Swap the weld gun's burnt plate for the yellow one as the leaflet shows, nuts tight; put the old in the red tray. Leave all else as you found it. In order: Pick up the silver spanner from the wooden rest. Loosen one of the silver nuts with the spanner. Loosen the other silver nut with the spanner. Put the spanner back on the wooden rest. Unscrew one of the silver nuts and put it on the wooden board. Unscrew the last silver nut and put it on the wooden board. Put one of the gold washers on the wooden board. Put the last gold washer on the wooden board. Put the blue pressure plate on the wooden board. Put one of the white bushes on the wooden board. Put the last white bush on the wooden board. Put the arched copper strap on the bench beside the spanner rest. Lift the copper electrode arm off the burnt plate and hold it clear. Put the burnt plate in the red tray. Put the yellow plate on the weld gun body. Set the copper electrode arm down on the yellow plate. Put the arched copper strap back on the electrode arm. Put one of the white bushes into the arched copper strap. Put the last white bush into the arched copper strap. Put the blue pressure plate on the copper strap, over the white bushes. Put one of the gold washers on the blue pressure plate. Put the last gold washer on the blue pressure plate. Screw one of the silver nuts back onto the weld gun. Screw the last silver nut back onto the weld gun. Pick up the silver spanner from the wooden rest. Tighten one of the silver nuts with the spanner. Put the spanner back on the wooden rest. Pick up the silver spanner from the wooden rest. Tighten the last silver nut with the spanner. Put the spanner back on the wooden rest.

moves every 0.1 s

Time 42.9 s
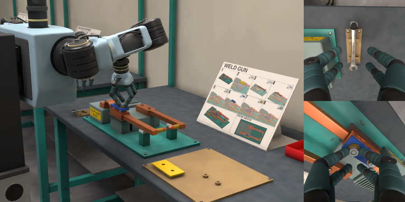C516 R472623670504598517402500522014t519484631i519515630m481511629r481489629e499546594 L421623737501600504447497585049t519533631i519468631m481468631r481533631e351554705

R490500497500423500500t500508497i500489496r500507497
R490499495500422500500r500504499
R491499493500422500500m500497499
R492499491501422501500
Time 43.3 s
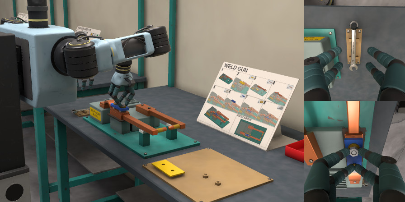C516 R469623669490599513421500438013t519485630i519514630m481507627r481493627e501552592 L421623737501600504447497585049t519533631i519468631m481468631r481533631e351554705

R494499490501422501500
R496499489500422501500
R498499488500422500500
R500499488500422500500
